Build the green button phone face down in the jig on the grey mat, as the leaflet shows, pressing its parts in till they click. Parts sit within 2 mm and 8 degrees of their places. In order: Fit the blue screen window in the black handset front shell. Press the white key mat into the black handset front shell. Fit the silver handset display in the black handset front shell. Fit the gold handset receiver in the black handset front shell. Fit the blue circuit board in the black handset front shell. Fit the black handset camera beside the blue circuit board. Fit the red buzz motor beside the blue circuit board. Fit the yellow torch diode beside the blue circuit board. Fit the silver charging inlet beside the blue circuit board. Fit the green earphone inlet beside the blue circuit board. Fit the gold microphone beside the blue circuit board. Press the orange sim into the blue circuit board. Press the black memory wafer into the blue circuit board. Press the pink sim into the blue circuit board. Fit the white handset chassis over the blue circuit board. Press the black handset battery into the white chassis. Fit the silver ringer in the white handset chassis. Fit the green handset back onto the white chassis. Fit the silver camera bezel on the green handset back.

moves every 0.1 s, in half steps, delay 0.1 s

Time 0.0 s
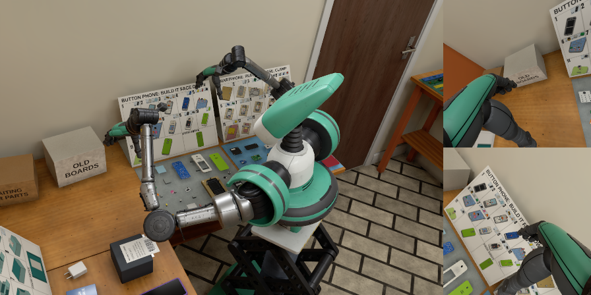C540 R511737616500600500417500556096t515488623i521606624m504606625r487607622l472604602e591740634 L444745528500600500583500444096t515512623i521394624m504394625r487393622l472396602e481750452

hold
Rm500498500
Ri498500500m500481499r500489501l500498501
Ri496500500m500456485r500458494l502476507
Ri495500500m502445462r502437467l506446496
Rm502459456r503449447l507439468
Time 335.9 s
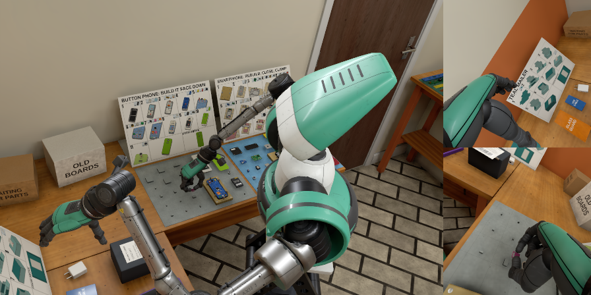C540 R505809545508598483409500457001t517534606i518557608m506544567r490541560l478541554e579705585 L442700399500600500600500492096t515512623i521394624m504394625r487393622l472396602e514711361

R539498509
R540500507
R540500507498498500500
R536500507
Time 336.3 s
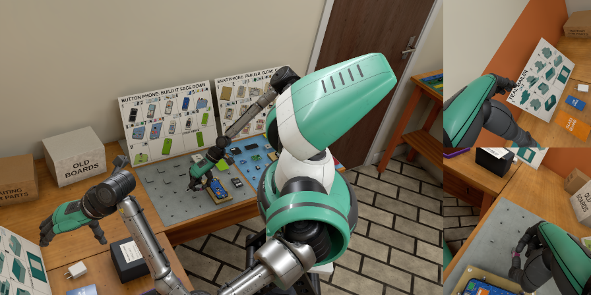C540 R513809546508598483410500457001t517534606i518557608m506544567r490541560l478541554e580698586 L442700399500600500600500492096t515512623i521394624m504394625r487393622l472396602e514711361

R530500504
R528502506
R520500507
R514500505e512498501 Le498500500
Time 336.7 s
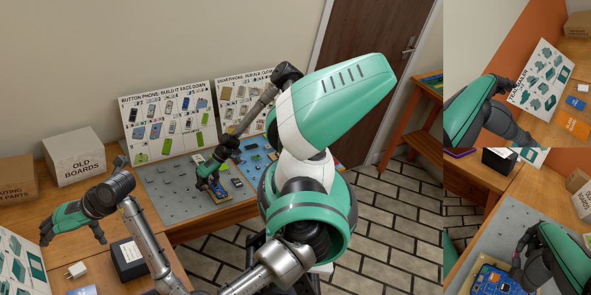C540 R518810548508598483410500457001t517534606i518557608m506544567r490541560l478541554e580694587 L441700399500600500600500492096t515512623i521394624m504394625r487393622l472396602e514711361

R512500501e518502499
R510498501e516502499 Le502500500
R514500501e512498499
R512500503e514500499
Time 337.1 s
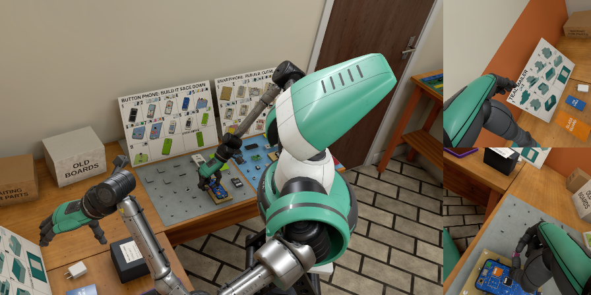C540 R520810548508598483410500457001t517534606i518557608m506544567r490541560l478541554e582694587 L442701399500600500600500492096t515512623i521394624m504394625r487393622l472396602e514711361

R514498503e514498497
R524504504e522502498 Le502500500
R528502504e528504496 Le502500500
R528502504
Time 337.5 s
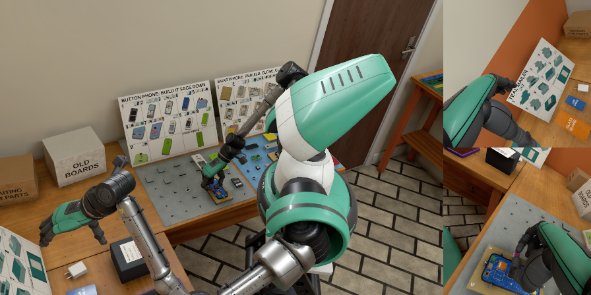C540 R524810549508598483410500456001t517534606i518557608m506544567r490541560l478541554e586694586 L441700399500600500600500492096t515512623i521394624m504394625r487393622l472396602e514711361

R528504502498500500500
R526504502
R520504503
R516504501
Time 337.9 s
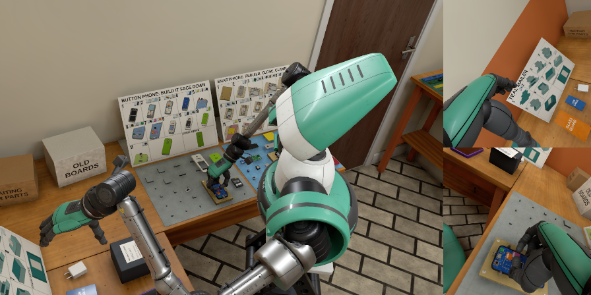C540 R529810549508598482410499456001t517534606i518557608m506544567r490541560l478541554e590694586 L442700399500600500600500492096t515512623i521394624m504394625r487393622l472396602e514711361

R514504501
R512504501
R510504503
R508504503
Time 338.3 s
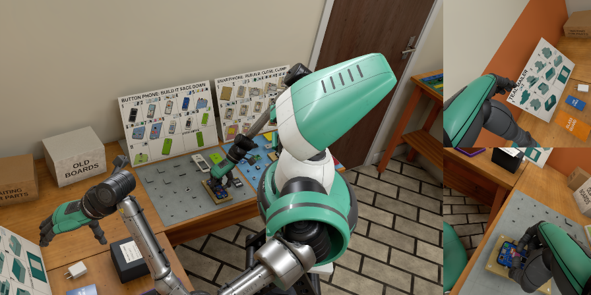C540 R531811550508598482410499456001t517534606i518557608m506544567r490541560l478541554e592695585 L442700399500600500600500492096t515512623i521394624m504394625r487393622l472396602e514711361

R506504500
R504502500
hold
hold
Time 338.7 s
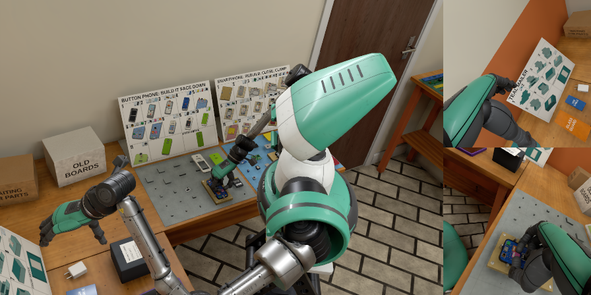C540 R532812550508598482410499456001t517534606i518557608m506544567r490541560l478541554e593695585 L441700399500600500600500492096t515512623i521394624m504394625r487393622l472396602e514711361

R500500500
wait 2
R500506500494498496500
R500510500490496493500
R498506500492498495500
hold
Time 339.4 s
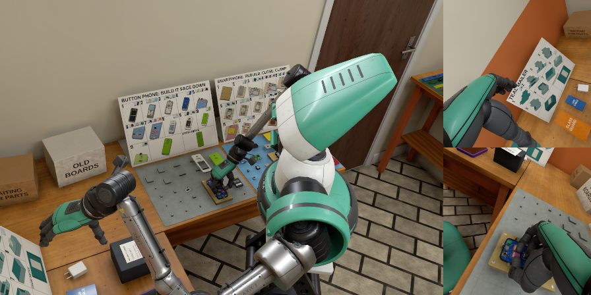C540 R532813550511597478411500455001t517534606i518557608m506544567r490541560l478541554e590696586 L442700399500600500600500492096t515512623i521394624m504394625r487393622l472396602e514711361

hold
R502500500
hold
hold
